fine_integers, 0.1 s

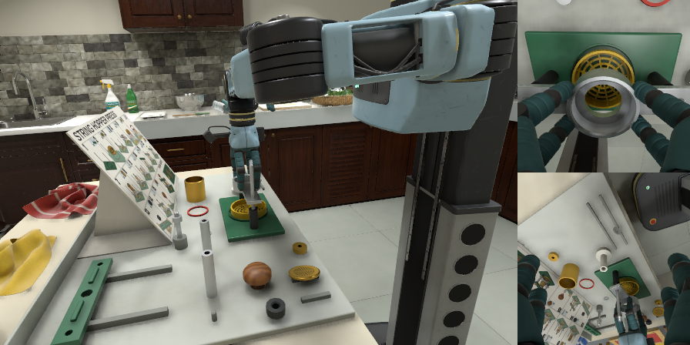R 378 -294 251, 9 24 -97, -94 35 0, 112, tips 18 -66 131, 19 66 131, -19 66 131, -19 -66 131. L 405 -5 117, 0 0 -100, 16 -99 0, 51, tips 19 33 130, 19 -34 131, -19 -35 131, -19 34 131. Base. Camera 398 680 377, -3 -94 -34, -100 5 -4
37784,-29390,25131,-16636,23956,2188,11170,1812,-6631,13105,1857,6649,13082,-1857,6639,13081,-1857,-6643,13106,40512,-480,11669,-31276,-2597,-2,5067,1914,3253,13038,1857,-3434,13075,-1857,-3518,13094,-1857,3379,13099,0,0,0

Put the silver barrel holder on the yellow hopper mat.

37738,-29392,25148,-16636,23955,2181,11170,1815,-6625,13109,1857,6640,13090,-1857,6630,13088,-1857,-6634,13114,40497,-441,11015,-31289,-2623,-11,3593,1881,1559,12679,2057,-748,12401,-1657,-831,12493,-1657,768,12398,-12,0,0
